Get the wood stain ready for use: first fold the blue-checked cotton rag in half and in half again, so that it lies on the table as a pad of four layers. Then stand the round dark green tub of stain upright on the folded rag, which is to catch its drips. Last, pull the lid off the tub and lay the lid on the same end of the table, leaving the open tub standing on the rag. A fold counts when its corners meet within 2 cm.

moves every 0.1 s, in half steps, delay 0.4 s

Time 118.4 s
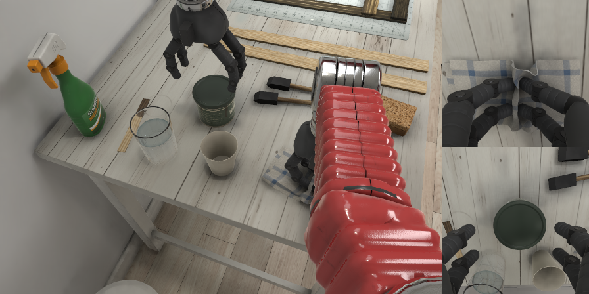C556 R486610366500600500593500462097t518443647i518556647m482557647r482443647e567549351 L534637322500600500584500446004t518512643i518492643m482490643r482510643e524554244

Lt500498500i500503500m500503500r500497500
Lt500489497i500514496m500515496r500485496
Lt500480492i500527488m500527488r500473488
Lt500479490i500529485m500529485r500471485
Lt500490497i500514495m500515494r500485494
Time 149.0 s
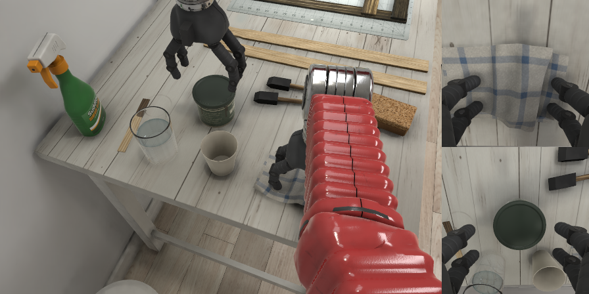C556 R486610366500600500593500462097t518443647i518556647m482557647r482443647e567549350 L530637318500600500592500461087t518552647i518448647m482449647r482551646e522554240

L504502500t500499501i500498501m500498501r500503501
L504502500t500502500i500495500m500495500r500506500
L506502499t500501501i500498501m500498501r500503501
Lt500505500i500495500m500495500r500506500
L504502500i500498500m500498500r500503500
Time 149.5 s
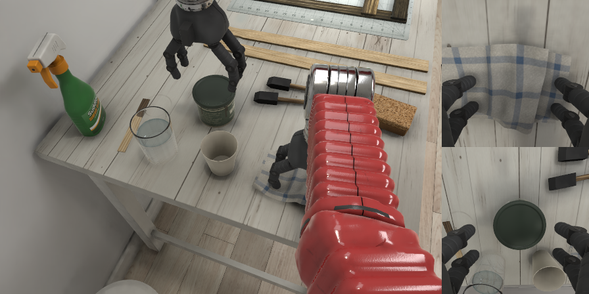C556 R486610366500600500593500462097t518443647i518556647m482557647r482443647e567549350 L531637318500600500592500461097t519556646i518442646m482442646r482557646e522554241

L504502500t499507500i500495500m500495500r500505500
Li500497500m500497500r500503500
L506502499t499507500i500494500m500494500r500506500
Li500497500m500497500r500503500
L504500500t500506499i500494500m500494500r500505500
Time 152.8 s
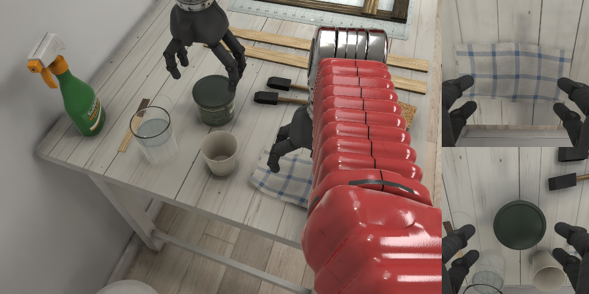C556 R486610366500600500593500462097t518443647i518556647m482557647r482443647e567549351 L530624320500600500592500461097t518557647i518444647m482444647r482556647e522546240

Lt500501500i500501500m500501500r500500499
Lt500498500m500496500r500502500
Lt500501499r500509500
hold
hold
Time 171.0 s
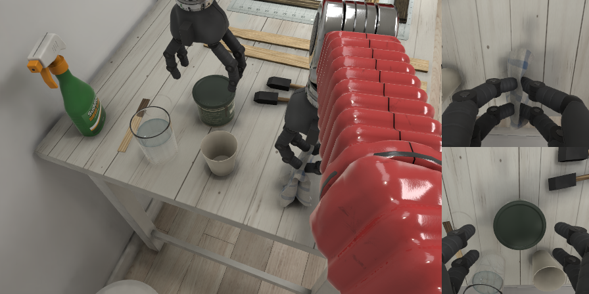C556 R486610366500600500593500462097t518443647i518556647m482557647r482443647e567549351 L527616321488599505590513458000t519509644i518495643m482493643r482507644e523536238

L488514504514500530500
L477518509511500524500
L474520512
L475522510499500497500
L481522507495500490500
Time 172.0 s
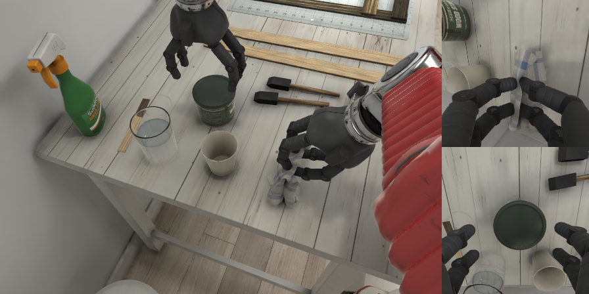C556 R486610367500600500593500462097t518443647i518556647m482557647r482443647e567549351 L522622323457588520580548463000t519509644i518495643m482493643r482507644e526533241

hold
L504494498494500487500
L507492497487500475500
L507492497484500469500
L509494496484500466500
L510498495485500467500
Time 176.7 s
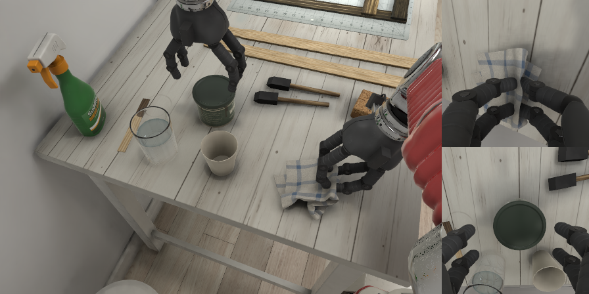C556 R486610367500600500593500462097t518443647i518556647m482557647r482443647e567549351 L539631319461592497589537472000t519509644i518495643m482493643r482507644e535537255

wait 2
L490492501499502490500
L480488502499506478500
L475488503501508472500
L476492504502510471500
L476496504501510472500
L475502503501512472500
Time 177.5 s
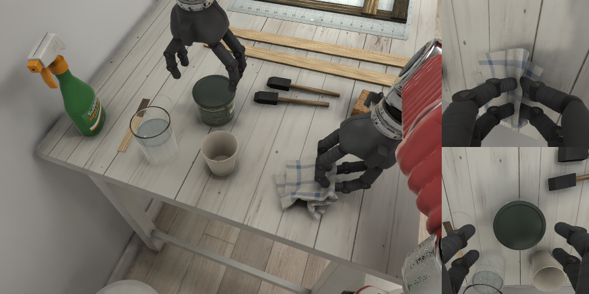C556 R486610367500600500593500462097t518443647i518556647m482557647r482443647e567549351 L537631319468595497591530470000t519509644i518495643m482493643r482507644e532538251

L476508504500514474500
L479508503499512476500
L490502501500508486500
hold
L501498498
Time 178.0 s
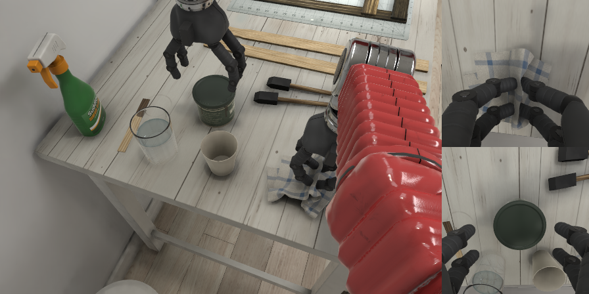C556 R486610366500600500593500462097t518443647i518556647m482557647r482443647e567549351 L531631321493600500592506461000t519509644i518495643m482493643r482507644e524546243

hold
hold
hold
hold
hold
hold
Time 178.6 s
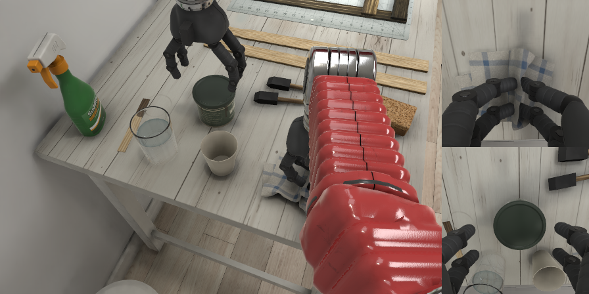C556 R486610367500600500593500462097t518443647i518556647m482557647r482443647e567549351 L530632321500600500590500457000t519509644i518495643m482493643r482507644e523549242

L502502501t500475485i500531478m500533477r500466476
L502506501t500487494i500515492m500517491r500482490
Lt500504501i500493502m500495501r500505501
Lt500513502i500483504m500485503r500515502
Lt500516502i500479504m500481503r500518502
Lt500512502i500485503m500485503
Lt500503501i500494501m500494501r500505501
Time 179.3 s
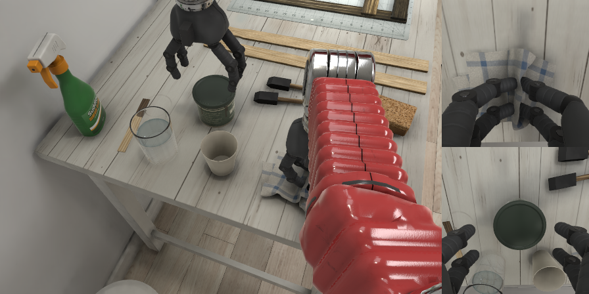C556 R486610366500600500593500462097t518443647i518556647m482557647r482443647e567549351 L530633321500600500590500457000t519510645i518494643m482492644r482508644e523550243

L501498498t500501500i500498500r500501500
L497500493500504500500t500503500i500496500m500496500r500503501
L492502490500506500500t500507500i500493500m500494500r500506500
L490506489500504500500r500506500
L492508490500502500500t500503500
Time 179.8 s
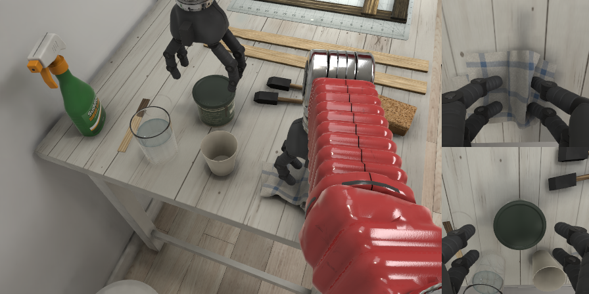C556 R486610366500600500593500462097t518443647i518556647m482557647r482443647e567549351 L530633321500600500590500457032t519524647i518476647m482476647r482524647e523550243

L495512492
L499512497
L500510500
L502504501
L503504499m500499500
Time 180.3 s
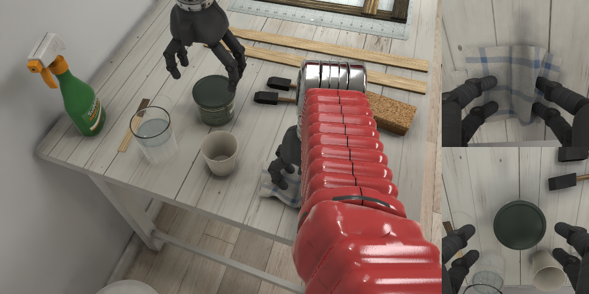C556 R486610366500600500593500462097t518443647i518556647m482557647r482443647e567549351 L528636319500600500589500455045t519530647i518469647m482470647r482530647e522551241

Lt500501500i500499500m500498500r500501500
L504504500t500503500i500497500m500496500r500503501
L506504502t500502500i500498500m500497500r500502501
L510504504t500506500i500494500m500494500r500506501
L508504505t500503500i500497500m500496500r500505501
L508504505t500506500i500494500m500493500r500509501
L510504504500498500500m500496500
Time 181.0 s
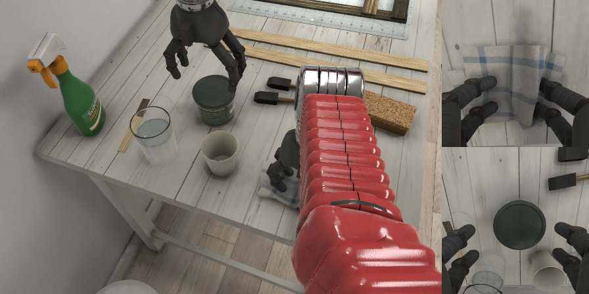C556 R486610366500600500593500462097t518443647i518556647m482557647r482443647e567549351 L528637319500600500589500455047t519531647i518469647m482469647r482531646e522552241

L510504504t499507499i500492500m500493500r500511500
L510504504t499504499i500494500m500495500
L508504503t500505500i500492500m500492500r500512500
L508502503t500501501i500493500r500510500
L508502503t501503501i500491500m500491500r500512500
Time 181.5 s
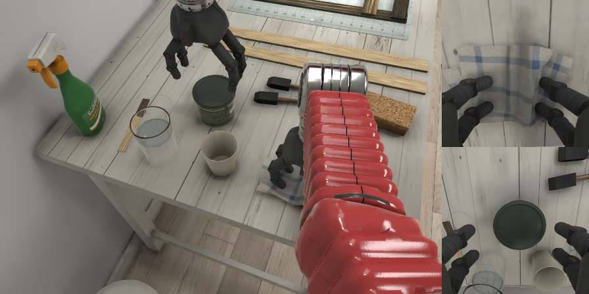C556 R486610366500600500593500462097t518443647i518556647m482557647r482443647e567549351 L529637320500600500589500455059t519538647i518463646m482462646r482535646e523552242

L507502504500498500500m500494500
L508502505t500505500i500491500m500492500r500509500
L510502504t500505500i500494500m500495500r500505500
L510502504t500508500i500493500m500493500r500506500
L508502503t500507500r500504500
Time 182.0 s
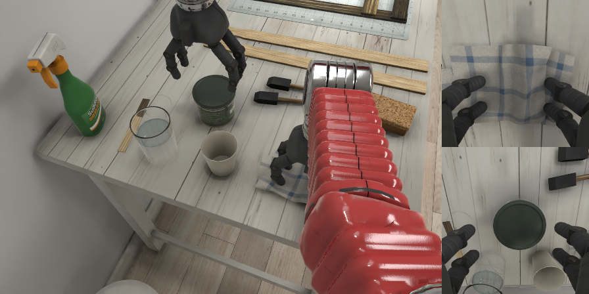C556 R486610366500600500593500462097t518443647i518556647m482557647r482443647e567549351 L531637321500600500590500456074t518543647i518453646m482453646r482549646e523552243

L507502504500498500500t500509499i500493500m500494500r500506500
L508502503t500507499i500496500r500503500
L510502504t500508499i500494500m500495500r500504500
L508502503
L507500504t500503500i500495500m500495500r500504500
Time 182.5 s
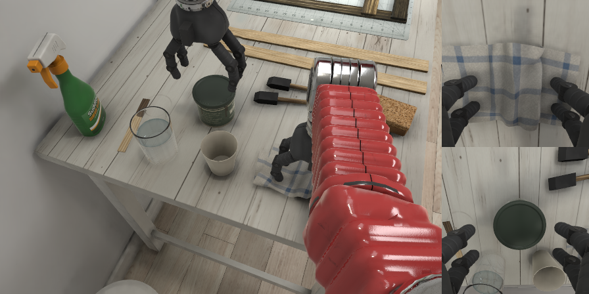C556 R486610366500600500593500462097t518443647i518556647m482557647r482443647e567549351 L532637322500600500590500456092t518552647i518444646m482444646r482557646e524552244

L507500504t500500501i500497500m500497500
Lt500498501
L504500500t500496501i500501501m500501501r500498501
Lt500489501i500513502m500513502r500486502
Lt500480501i500529502m500529502r500471502
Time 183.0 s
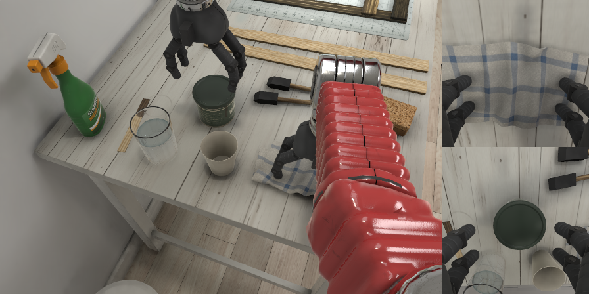C556 R486610366500600500593500462097t518443647i518556647m482557647r482443647e567549351 L533637323500600500590500457108t518561646i518437646m482437646r482563646e525552246

Lt500470499i500545498m500545498r500456498
L501504498500498500500t500472497i500544494m500544494r500457494
Lt500479495i500529492m500529492r500471492
Lt500488496i500511495m500511495r500488495
L503500499t500485497i500508497m500508497r500491497
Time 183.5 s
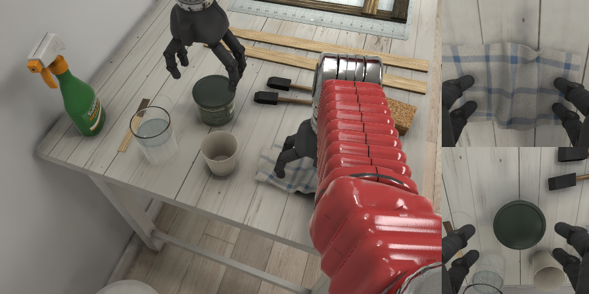C556 R486610366500600500593500462097t518443647i518556647m482557647r482443647e567549351 L534636323500600500590500457078t518546648i518452648m482452648r482547648e525552246

Lt500492501i500500502m500500502r500499502
Lt500497502i500497503m500497503r500503503
Lt500501502m500495503
Li500496502m500496502r500504502
Lt500501502i500497502m500497502r500503502
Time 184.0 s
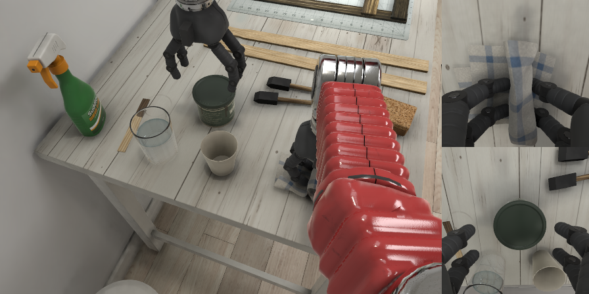C556 R486610366500600500593500462097t518443647i518556647m482557647r482443647e567549351 L534638323500600500591500458009t518515642i518489641m482489641r482510641e525553246

Lt500502502i500497502m500497502r500503502
Li500497502
hold
Lt500501501m500498501
Lt500503501i500497501m500497501r500503501
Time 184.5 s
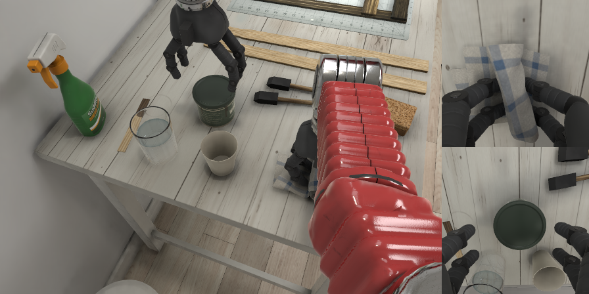C556 R486610366500600500593500462097t518443647i518556647m482557647r482443647e567549351 L534637323500600500591500458013t518513645i518485645m482484645r482515645e525552246

Lt500512502i500488502m500488502r500512502
Lt500524502i500478502m500478502r500522502
Lt500526501i500475501m500475501r500525501
Lt500522500i500478500m500478500r500522500
Lt500515498i500483499m500483499r500517499
Lt500506499i500488499m500488499r500513499
Lt500499500i500492499r500509499
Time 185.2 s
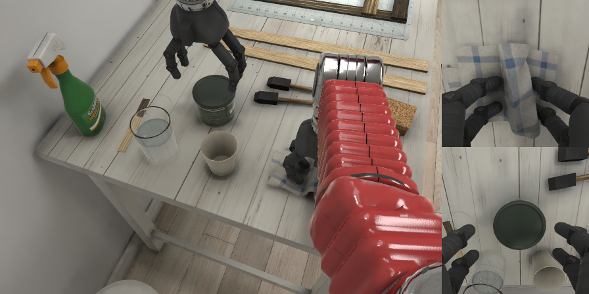C556 R486610366500600500593500462097t518443647i518556647m482557647r482443647e567549351 L534637323500600500591500458050t518534647i518468647m482468647r482532647e525552246

Lt500501501i500490499m500491499r500510499
Lt500505500i500488499m500489499r500512499
Lt500510500i500486499m500487499r500514499
Lt500514500i500486499m500486499r500514499
Lt500514500i500488499m500489499
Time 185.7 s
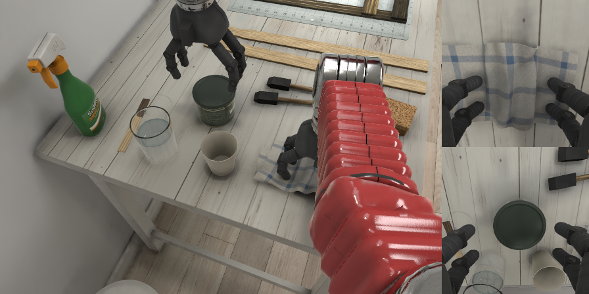C556 R486610366500600500593500462097t518443647i518556647m482557647r482443647e567549351 L534637323500600500591500458080t518546647i518450646m482450646r482551645e525552246

Lt500511499i500499501m500499501r500499502
Li500507502m500506502r500493502
Lm500508502
L501500498t500504499i500503501m500503501r500498501
L498500496t500501500
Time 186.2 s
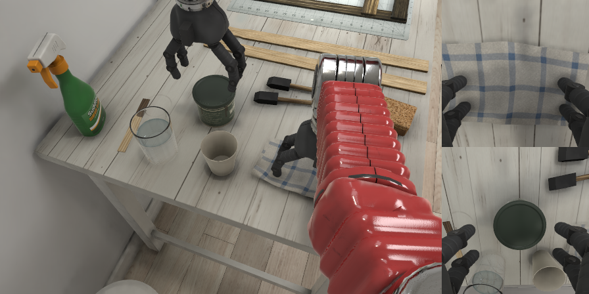C556 R486610366500600500593500462097t518443647i518556647m482557647r482443647e567549351 L534637323500600500591500458115t518563646i518432645m482433645r482567645e525553246

L496500495t500500501i500497501m500497501r500503501
L496500495i500497501m500497501r500503501
L494500494i500496501m500496501r500503501
L494502494t500502500i500496500m500495500r500504500
L494502494t500502500i500496500
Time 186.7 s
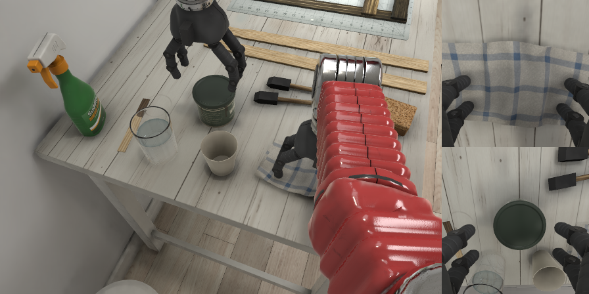C556 R486610367500600500593500462097t518443647i518556647m482557647r482443647e567549351 L534637323500600500591500458114t518567646i518436646m482437646r482564646e525552245

L494502494t500505500i500495499m500494499r500505499
L494502494r500504500
L494500494t500506500i500494499m500493499r500507499
L497500493t500503500i500496500m500496500r500504500
L497500493t500504500i500495500m500496500r500505500
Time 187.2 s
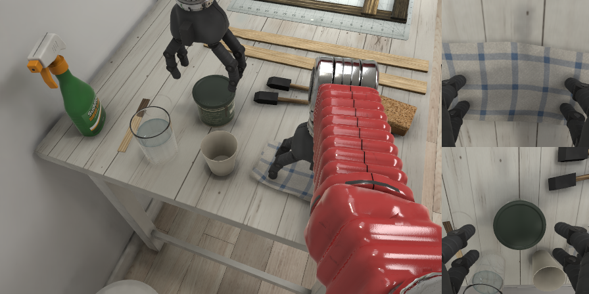C556 R486610367500600500593500462097t518443647i518556647m482557647r482443647e567549351 L532637322500600500591500458123t518569646i518430647m482430647r482569647e524552244

L496500495m500499500r500503500
Lr500501500
L501498498i500501500m500501500r500499500
L501492498i500502500m500501500r500498500
L500482500t500499499i500502500m500502500r500498500
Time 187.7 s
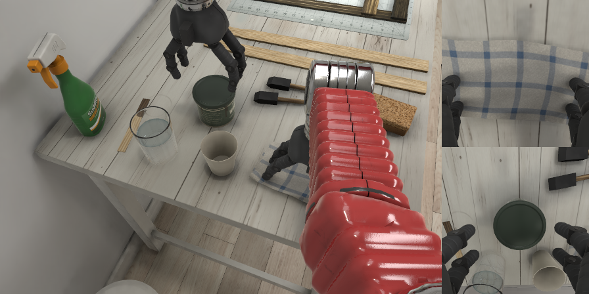C556 R486610366500600500593500462097t518443647i518556647m482557647r482443647e567549351 L531637321500600500591500458126t518576647i518423646m482423646r482577646e523552243

L500470500t500498500i500502500r500498500
L503462502m500501500
L506454509
L511454516
L512466522
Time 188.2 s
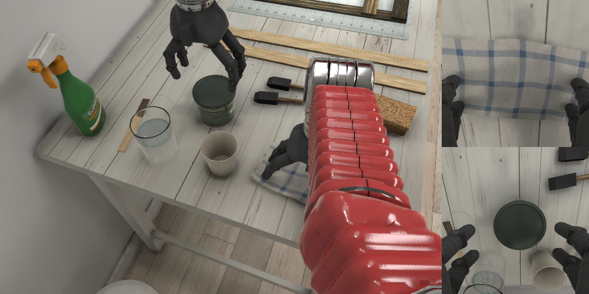C556 R486610367500600500593500462097t518443647i518556647m482557647r482443647e567549351 L531634321500600500591500458126t518575646i518425646m482425646r482575646e523550242

L510480518
L508488510
L503494502
hold
hold
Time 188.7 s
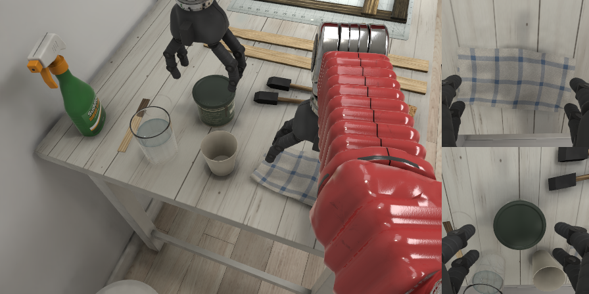C556 R486610367500600500593500462097t518443647i518556647m482557647r482443647e567549351 L533625325500600500591500458126t518574646i518426646m482426646r482574646e525547245

Lt500496500i500503500m500504500r500497500
Lt500493500i500507500m500507500r500493500
Lt500490500i500510500m500510500r500490500
Lt500490500i500510500m500510500r500490500
Lt500491500i500510500m500511500r500490500
Lt500493500i500510500m500505500r500490500
Lt500495500i500504500m500505500r500496500
Lt500497500i500500499m500501500r500500499
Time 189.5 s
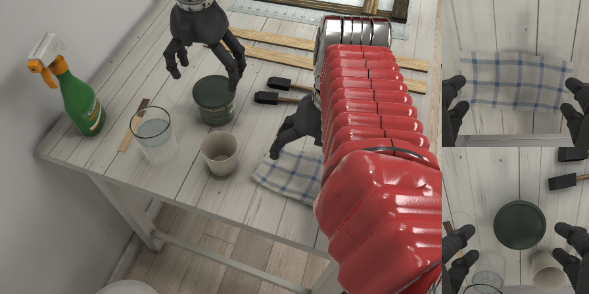C556 R486610366500600500593500462097t518443647i518556647m482557647r482443647e567549351 L533625325500600500591500458115t518565647i518435647m482435647r482565647e525546246

Lt500497501i500513501m500515501r500487501
Lt500504500i500501500m500501500r500499500
Lt500501500i500501500m500501500r500499500
Lt500498499
L504500505503502499500i500504500m500504500r500497500
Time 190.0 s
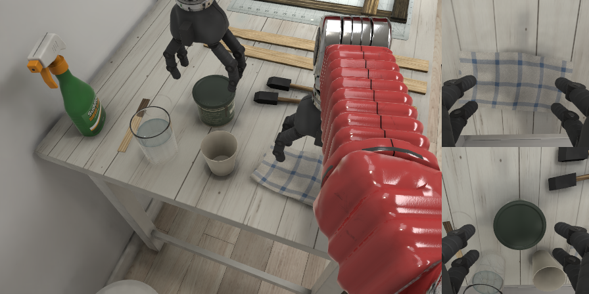C556 R486610366500600500593500462097t518443647i518556647m482557647r482443647e567549351 L533625325500600500591500458096t518556647i518444646m482443647r482557646e525546246

L509504515506502499500t500494500i500508500m500508500r500492500
L515508526507502497500t500493500i500511500m500511500r500489500e509510515
L519508531508504495500t500490500i500511500m500511500r500489500e511510516
L517508530508504495500t500491500i500505500m500504500r500495500
L517510530509504496500t500493500i500505500m500505500r500495500
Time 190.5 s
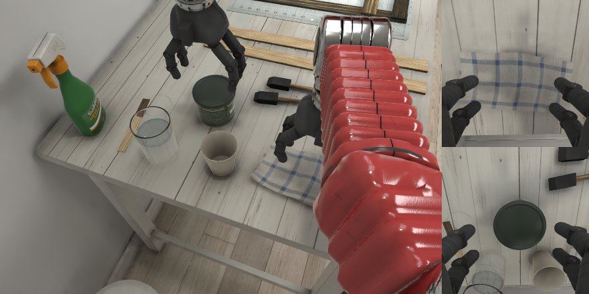C556 R486610366500600500593500462097t518443647i518556647m482557647r482443647e567549351 L533625326500600501590500457089t518554646i518449647m482448647r482552647e526547246

L516510527508502498500t500498500i500501500m500501500r500499500
L516512524507502497500t500495500i500515498m500516498r500485498
L512514519504502498500t500499500i500501500m500501500r500499500
L505518510503502499500t500499500i500501500m500501500r500498500
L503516502t500499500i500495501m500494501r500505501
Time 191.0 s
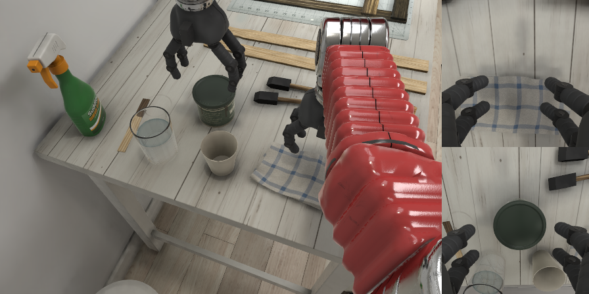C556 R486610366500600500593500462097t518443647i518556647m482557647r482443647e567549351 L537628334504600508589500454066t518542647i518460647m482459647r482540647e528551250

L501508498i500497500m500497500
L501504498r500502500
L501510498
L501516498
L502514501
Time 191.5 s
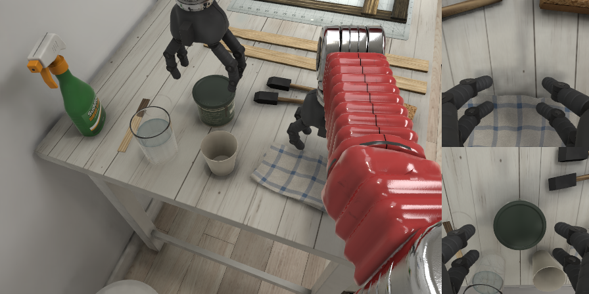C556 R486610366500600500593500462097t518443647i518556647m482557647r482443647e567549351 L539633338505599511588500453060t518539647i518463647m482463647r482537647e530554252

L502510501
hold
L502504497
L499504494
L496504491
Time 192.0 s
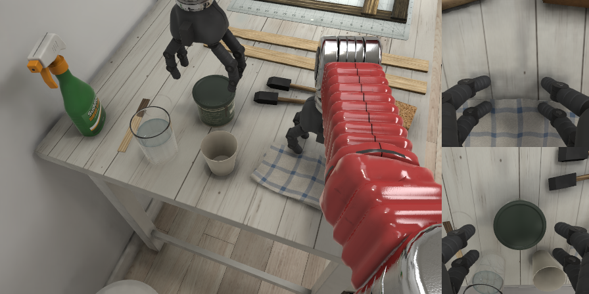C556 R486610366500600500593500462097t518443647i518556647m482557647r482443647e567549351 L539636338505599511588500453061t518539647i518462647m482462647r482538646e530556252

L494504487
L493504484
L493504484
L496504488
Lm500501500r500501501
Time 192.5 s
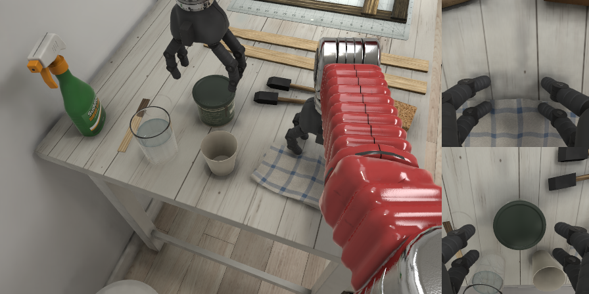C556 R486610366500600500593500462097t518443647i518556647m482557647r482443647e567549351 L539636337505599511588500453061t518539647i518462647m482462646r482538646e529556251

L500498496t500501500i500498500m500499500r500503501
L499484497m500498500
L500472496r500503501
L498462492499500502500t500501500r500501500
L495464482493500503500
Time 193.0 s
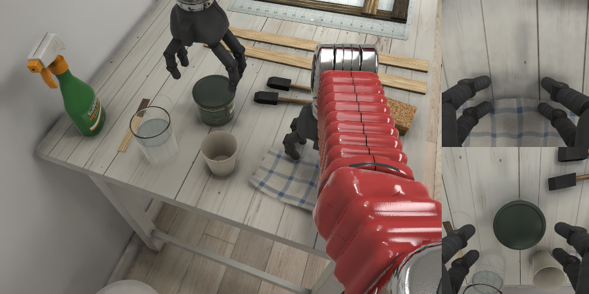C556 R486610366500600500593500462097t518443647i518556647m482557647r482443647e567549351 L537636334505599511588500453061t518539647i518462647m482462646r482538646e527556249

L488474471490500505500r500499499
L486480465489502507500
L486484465489502507500
L492488476491500504500
L496492488
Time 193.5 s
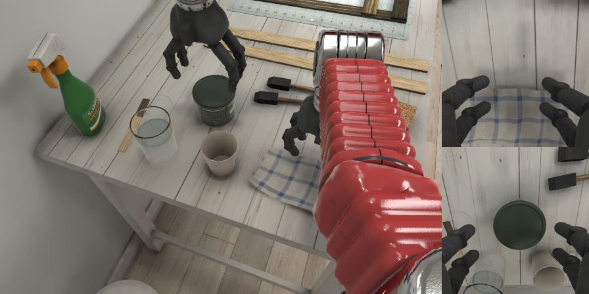C556 R486610366500600500593500462097t518443647i518556647m482557647r482443647e567549351 L536629331504600508588500453064t518540647i518460647m482460646r482540647e526550247

L499496497499500502500
hold
hold
L501498498500484500500t500503500i500497500m500497500r500503500
L499500494500470500500t500507500i500493500m500493500r500507500
